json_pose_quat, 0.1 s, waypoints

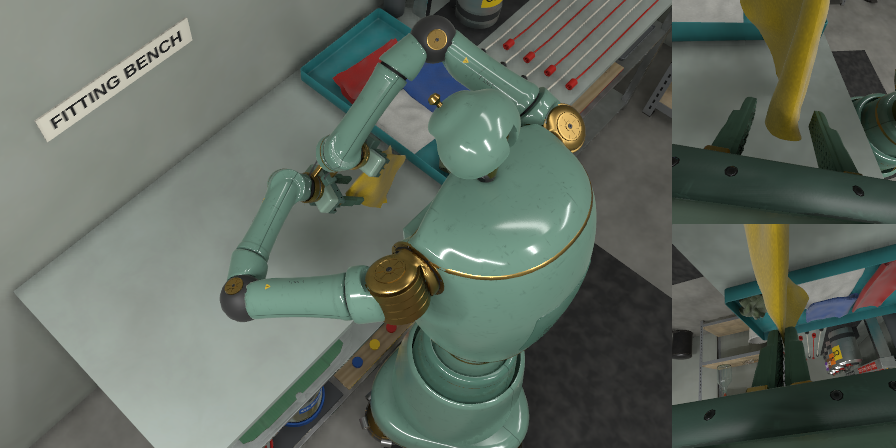R 408 -51 995, 0 -67 -74, 100 0 1, 4. L 430 14 896, -28 -74 -61, -94 35 0, 55. Base. Camera -161 704 2330, 34 -36 -87, -72 -69 1
{"right": {"position": [0.408, -0.051, 0.995], "rotation": [0.255, 0.663, 0.658, -0.251], "gripper": 0.004}, "left": {"position": [0.430, 0.014, 0.896], "rotation": [0.364, 0.510, -0.738, 0.250], "gripper": 0.055}, "base": [0.000, 0.000, 0.000]}

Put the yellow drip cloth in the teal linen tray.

{"right": {"rotation": [0.253, 0.663, 0.658, -0.250], "gripper": 0.007}, "left": {"position": [0.429, 0.011, 0.893], "rotation": [0.363, 0.511, -0.738, 0.250], "gripper": 0.050}, "base": [0.000, 0.000, 0.001]}
